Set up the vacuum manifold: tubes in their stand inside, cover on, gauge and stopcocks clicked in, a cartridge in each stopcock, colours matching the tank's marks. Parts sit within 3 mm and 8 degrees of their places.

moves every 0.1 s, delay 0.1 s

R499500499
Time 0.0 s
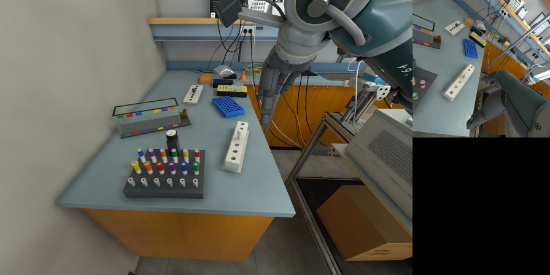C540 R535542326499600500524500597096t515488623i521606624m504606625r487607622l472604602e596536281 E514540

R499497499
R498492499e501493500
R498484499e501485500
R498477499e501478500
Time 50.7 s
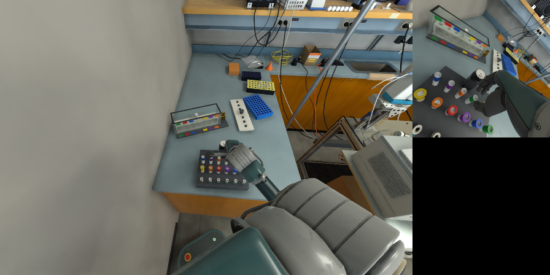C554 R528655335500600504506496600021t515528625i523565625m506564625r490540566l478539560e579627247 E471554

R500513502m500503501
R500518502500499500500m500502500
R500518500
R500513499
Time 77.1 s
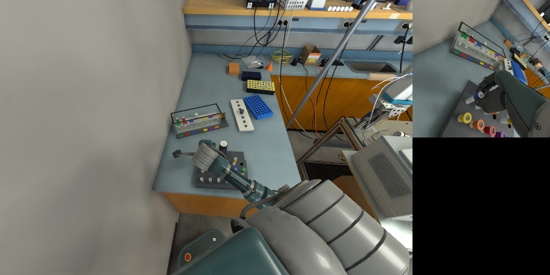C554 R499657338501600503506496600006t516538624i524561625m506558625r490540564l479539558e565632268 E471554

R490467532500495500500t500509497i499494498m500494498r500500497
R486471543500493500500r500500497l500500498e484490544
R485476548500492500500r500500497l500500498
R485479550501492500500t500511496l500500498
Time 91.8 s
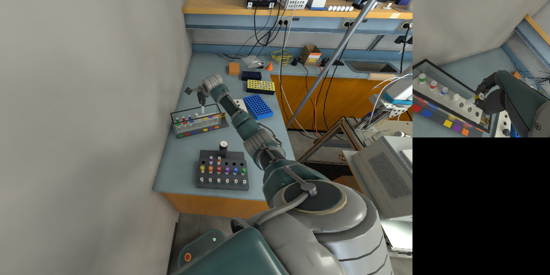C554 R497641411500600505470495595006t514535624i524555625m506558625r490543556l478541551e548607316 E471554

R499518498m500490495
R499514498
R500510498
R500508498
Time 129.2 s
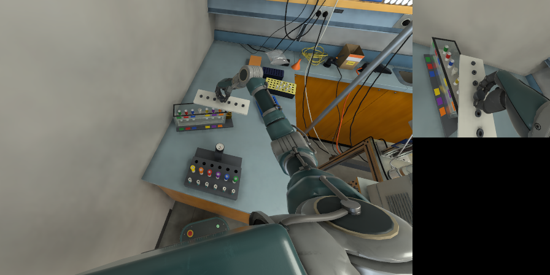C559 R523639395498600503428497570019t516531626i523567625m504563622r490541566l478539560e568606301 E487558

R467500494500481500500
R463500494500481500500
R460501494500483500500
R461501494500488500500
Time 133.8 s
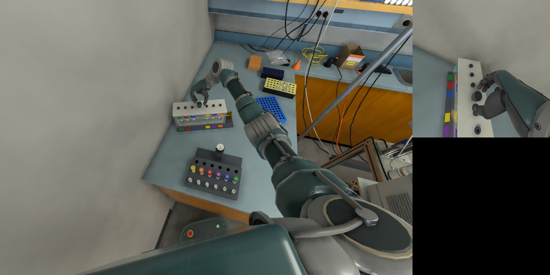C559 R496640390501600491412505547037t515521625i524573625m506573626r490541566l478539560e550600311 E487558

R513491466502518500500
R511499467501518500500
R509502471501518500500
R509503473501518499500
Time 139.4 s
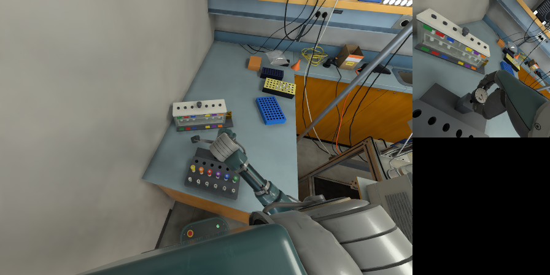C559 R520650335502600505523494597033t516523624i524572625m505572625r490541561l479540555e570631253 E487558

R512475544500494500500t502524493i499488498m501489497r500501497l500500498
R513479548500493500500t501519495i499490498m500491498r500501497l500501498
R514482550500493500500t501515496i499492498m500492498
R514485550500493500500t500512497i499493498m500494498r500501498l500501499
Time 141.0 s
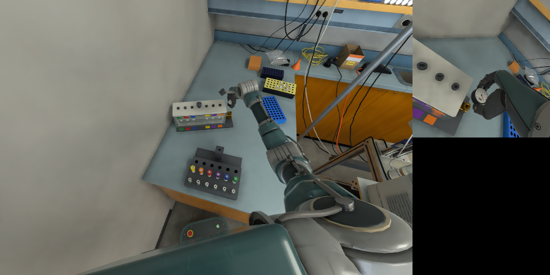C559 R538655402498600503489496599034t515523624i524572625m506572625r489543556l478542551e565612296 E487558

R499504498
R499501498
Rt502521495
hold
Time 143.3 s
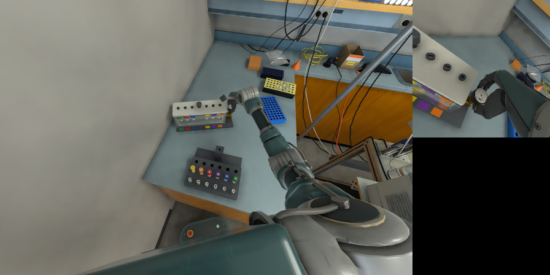C559 R539659397496600504489496599034t516522624i523572625m506572625r489543556l478542551e567616292 E487558

R498505500t501520495i499490498m500491497
hold
R500500498
R500499498
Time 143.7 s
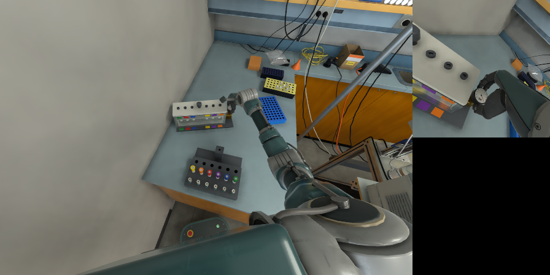C559 R538661397496600504489496599034t515522624i524572625m506572625r489543556l478542551e567616291 E487558

hold
R499500498
R499505498
R499509498
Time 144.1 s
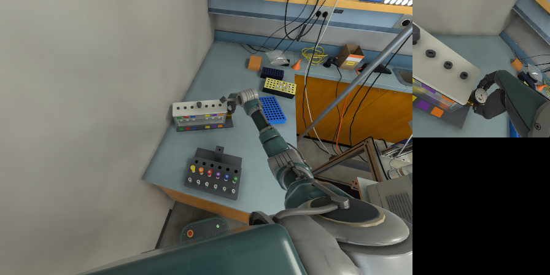C559 R539661397496600504489496599034t515523624i524572625m506572625r489543556l478542551e567616291 E487558

R499508498
hold
Rt502521494i499489497m500490497
Rt502522494i499488497m500489497
Rt502523494
Rt502525493i498487497m500488497
R499502498
R499499498
R499497498
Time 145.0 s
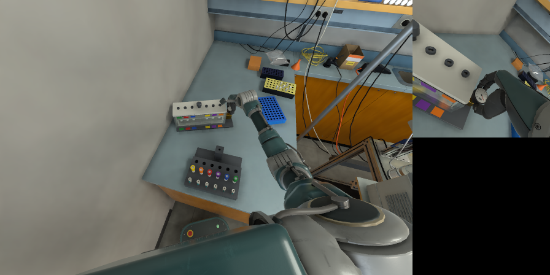C559 R539663398496600504489495599034t515523624i524572625m506572625r489543556l478542551e566616292 E487558

Rt503524493
R499497498
hold
Rt502523493i498488497m499489496
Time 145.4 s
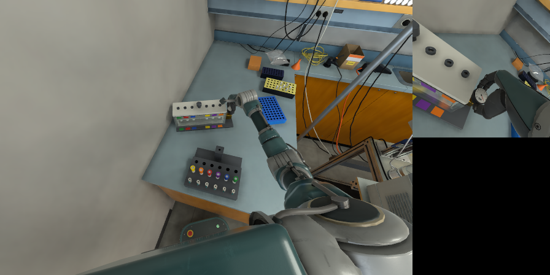C559 R539663397496600504489496599034t516523624i524572625m506572625r489543556l478542551e566616291 E487558

Rt502517496i499491498m500492497
Rt501506499i500497499m500497499
Rt500499500i500501500m501500500
Rt500499500i500501500m500501500
Rt500498500i500501500m500501500
Rt500498500i500502500m500502500
Rt500494500i500505500m500505500r500499501l500499501
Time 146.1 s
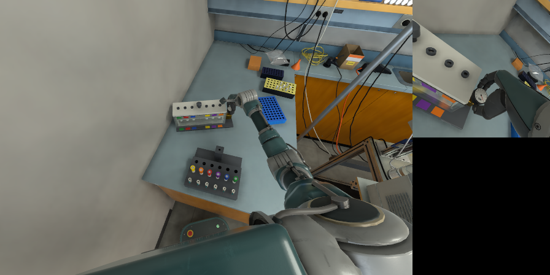C559 R538662397496600504489496599039t515521624i524575625m506575626r489543556l478542551e566616291 E487558

Rt500493500i500506500m500506500r500500503l501498503
Ri500504500r500498506l501498505
Rm500501500r500499503l500499503
R499497499r501497504l500500502
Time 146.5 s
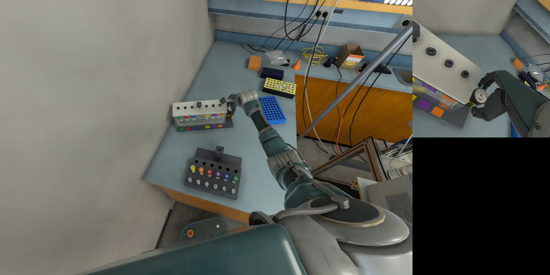C559 R538662397496600504489496599051t515514624i524580625m506581626r490541561l479539555e566616291 E487558

R499487498r501498503l500500502
R500476495500499500500r500499503
R499469480500497500500
R498469463500496499500r500500502l501500502e527502480
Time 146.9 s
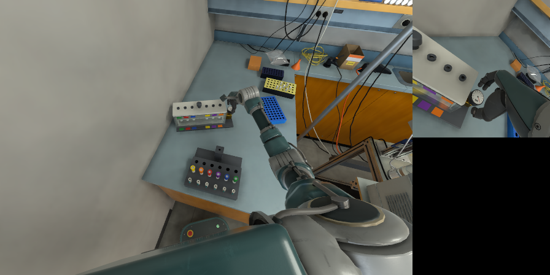C559 R539656396496600504488496599052t515513624i524580625m506580626r490539564l478539557e568616291 E487558

R497475449500494499500r500501502
R497483443500492499500
R497490440500491500500l500500501
R496494440500491500500
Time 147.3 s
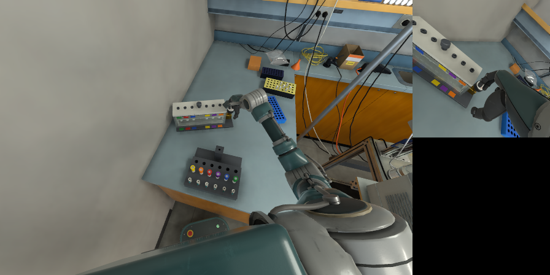C559 R537646373497600505478495597052t515513624i524580625m506580626r490540566l479539559e582618276 E487558

R496496440500490499500
R496498439500490499500
R496500439500489499500
R496501439500489499500
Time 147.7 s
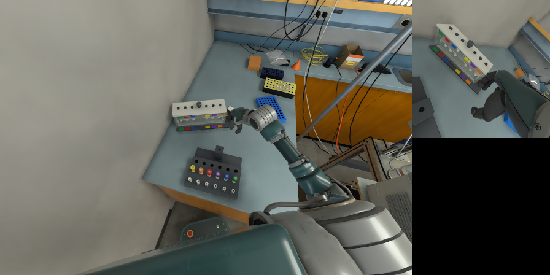C559 R536645350498600506464494593052t515513624i524580625m506580626r490540566l479539559e594616259 E487558

R496503439500489499500
R496504440500489499500
R496506440500490499500
R496507440500490499500
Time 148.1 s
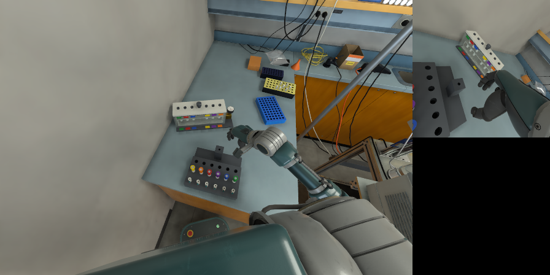C559 R535647326499600506450494587052t515513624i524580625m506580626r490540566l479539559e603609242 E487558

R496510440500491499500
R497512442500491499500e510477453
R496515443500492499500
R496517445500493499500
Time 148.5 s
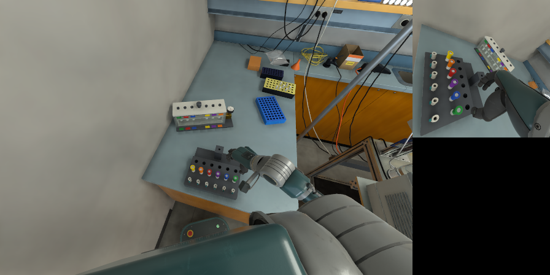C559 R534651305499600506441494580052t515513624i524580625m506580626r490540566l479539559e607603227 E487558

R497518454500495499500
R497518465500496499500
R498514479
R498509489499499500500
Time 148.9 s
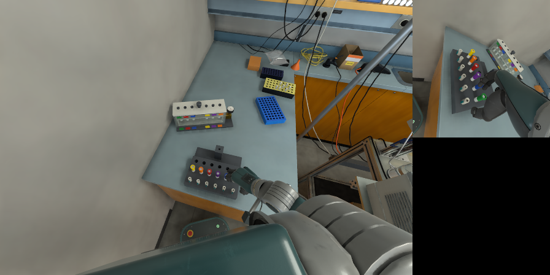C558 R533658288499600507435494576052t515513624i524580625m506580626r490540566l479539559e606595211 E487558

R499504496
R499502499
hold
R498500500
hold
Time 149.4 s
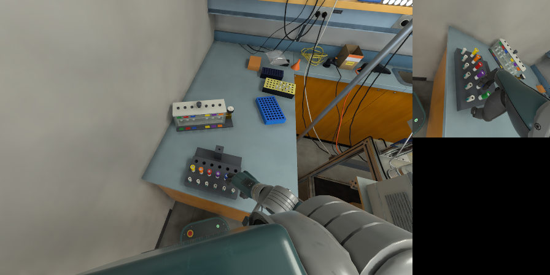C559 R533660286499600506435495576052t515513624i524580625m506580626r490540566l479539559e606594208 E487558

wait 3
R499501501
R498501502
hold
hold
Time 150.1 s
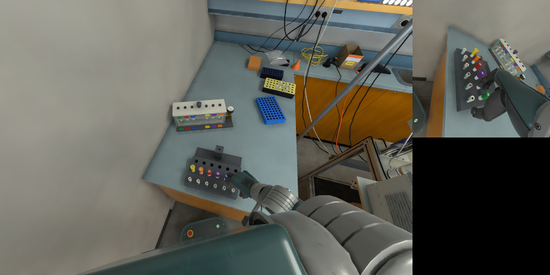C559 R532660286499600506435495576052t515513624i524580625m506580626r490540566l479539559e606595209 E487558

hold
R497505501t500505500i499495500m500494500
R495511501t500511500i499489500m500489500
R496514501t500512500i500488500m500487500
R497514501500499500500t500510500i500490500m500494500
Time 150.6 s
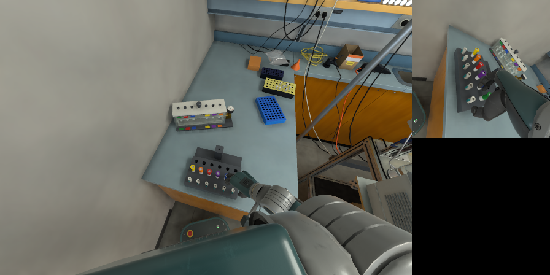C559 R532663286499600506435495576037t515520625i523573625m506572626r490540566l479539559e604597209 E487558

R499514500t500503500i500495500m500495499
R499514500t500503500
R499511500t500507498i500497499m500494498r500500499
R498507501t500502500i500499500m500499500r500500499
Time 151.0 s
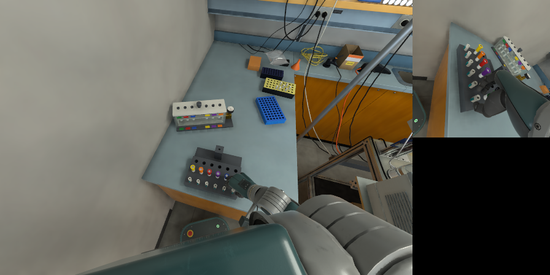C559 R532668286499600506434495575024t515526625i524566625m506566625r490540566l479539559e603599209 E487558

R499504500t500506498i500497499m500498499
R499501500t499498501i500501501m500502501r500500501
hold
hold
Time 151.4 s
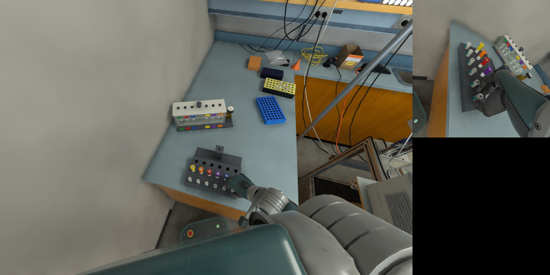C559 R531670286499600506434495575017t515532623i524564625m506564624r490540566l479539559e603599209 E487558

Rt500502500i500497500m500498500
Rt500506500i500494500m500495500
Ri500494500
Rt500505500i500494500m500495500
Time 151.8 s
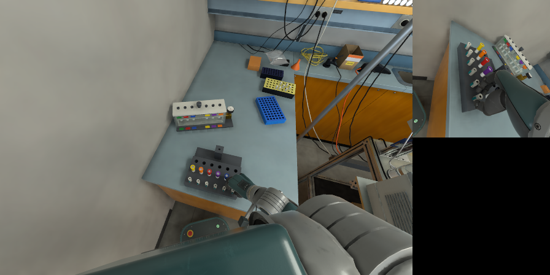C559 R531670286499600506434495575012t515533625i524560626m506561625r490540567l479539559e603599209 E487558

Rt500501500i500498500m500499500
Rt501505498i500497498m500498499r500500498l500500499
R499499500r500500497l500500497
R499489501i499497499
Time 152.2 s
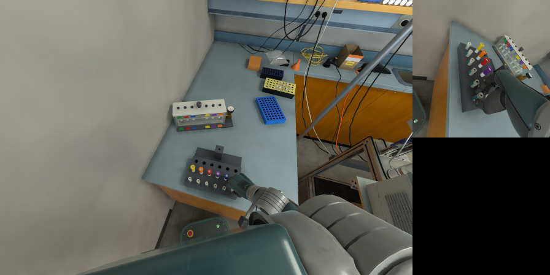C559 R531670286499600506434495575008t515535624i524558625m506559625r490540566l478539559e603599209 E487558

R499478503m500499500r500500497l501500497
R498466513500498500500t500503500l501501498
R496461525500496500500r500501498
R495462539500495500500t500504499i500496499m500498499r500501498
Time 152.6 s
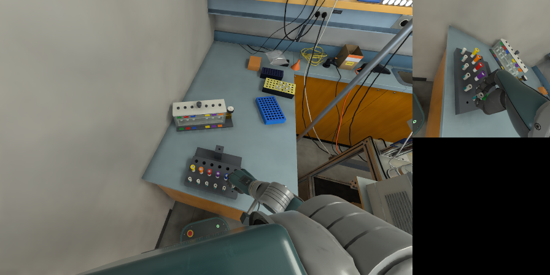C558 R531657292499600506432494573008t515535624i523558625m506558625r490540562l479540555e608597217 E487558

R495469547500495500500t501505498l500500499
R494475552500495500500
R494480553500494500500t501505499m500499500r500500499e505500562
R494483554500493501500e500499558
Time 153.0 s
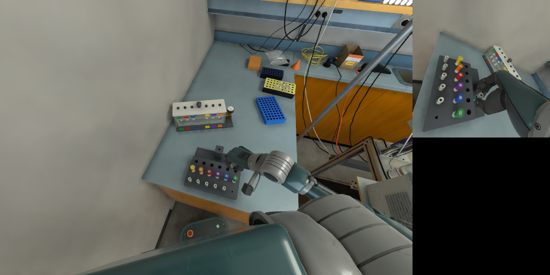C559 R529647309499600506428495569007t515536624i524557625m506558624r490541561l479540554e612598235 E487558

R494485555500493501500e495501553
R493487556500493501500t500505499m500498499r499501499e489505549
R493489556500493501500t500506498i499496499m500497499l500501499e483508546
R493490556501493501500t501507498r500501498e479510543
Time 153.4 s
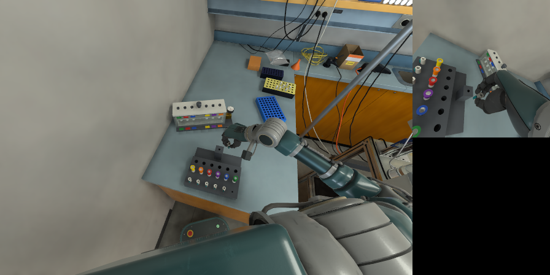C559 R527641334497600505420495560006t515536624i524557625m506558625r490542560l479540554e608600262 E487558

R494491556501493500500l500501498e476509542
R494492556501492500500e473508542
R494493556501492500500
R494495556500493500500
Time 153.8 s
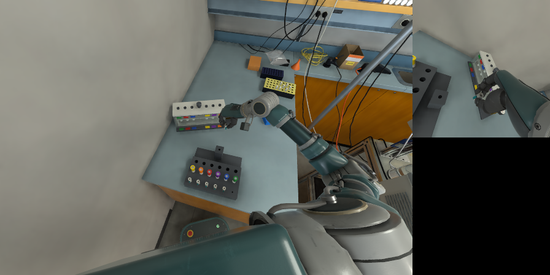C559 R525639355496600504415494552006t515536624i524557626m506558625r490542558l478541552e600603276 E487558

R494496556500494500500
R494496555501494500500
R494497555501495500500
R495498556501495500500
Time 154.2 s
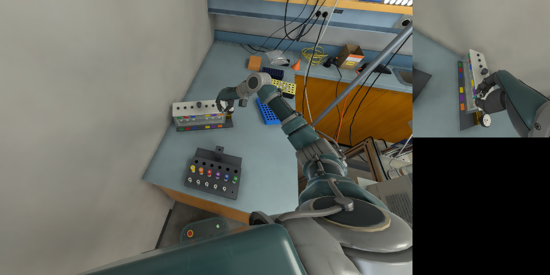C559 R523637381495600503410494544006t515536624i524557626m506558625r490542558l478541552e581602297 E487558

R495500555501496500500
R495501546501497500500
R496501535501498499500
R498500522501499499500
